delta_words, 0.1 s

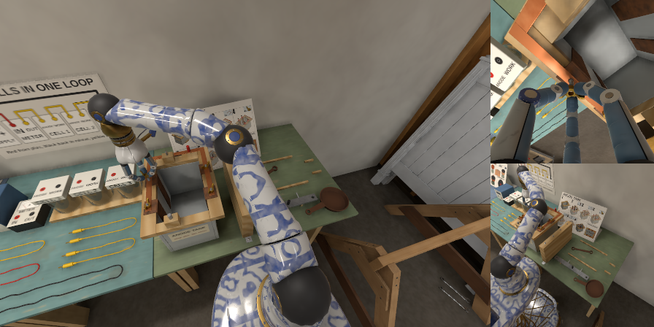R -340 526 427, 0 100 0, 54 0 -84, 11, tips 0 -15 147, 11 5 147, -12 7 147. Base. Camera 774, 0 74 67, 100 0 0

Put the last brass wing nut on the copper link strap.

R right 1 down 1 away 1 tipaway 0 close 11t499510495i493497496m514488491
